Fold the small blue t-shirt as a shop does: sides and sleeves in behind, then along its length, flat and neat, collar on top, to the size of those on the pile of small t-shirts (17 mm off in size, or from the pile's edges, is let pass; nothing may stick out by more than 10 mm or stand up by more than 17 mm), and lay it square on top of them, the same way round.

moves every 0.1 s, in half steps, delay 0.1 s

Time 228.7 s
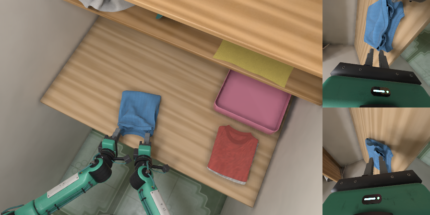C568 R484797334506549587493587451017e520753203 L452796340519550584493587451017e363769242

R502488508478498504500 L500488509479498503500
R504484514471500505500 L501484513473498504500
R501486513469500506500 L501484513471500505500
R501482515469498506500 L501484515469500504500
R501484515469498504500 L501484517469500504500
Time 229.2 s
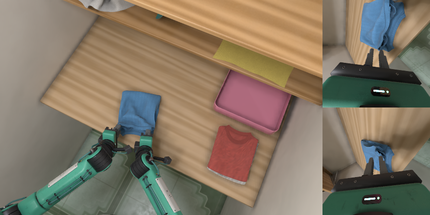C568 R484794338503570572490572431017e526742216 L452793344517569570490572431017e369767250

R501486517469500504500 L501486517469500506500
R502488519469500504500 L502488519469500506500
R501488522469500506500 L503488521469500504500
R503490521471500505500 L503490521470500503500
R503490521473500504500 L503490521473500504500
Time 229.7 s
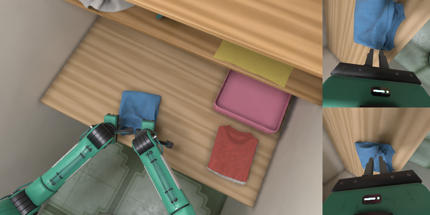C568 R485791344499587549488549414017e524732232 L453790350514587547488549413017e378763263

R501490522473500504500 L503490521474500506500
R501492522475500503500 L503492521476500505500
R503494521478500501500 L503494521479500503500
R505494520481500502500 L502496519481500502500
R503494516486500502500 L501496517486500502500
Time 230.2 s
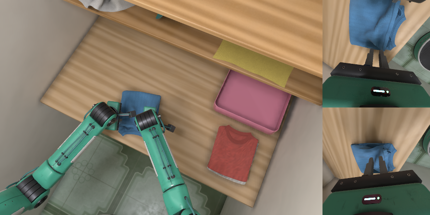C568 R486790350497596528487528405017e515724245 L454789356511596527486528405017e386756274

R502496508492500502500 L500496509492500502500
hold
hold
hold
R499498498
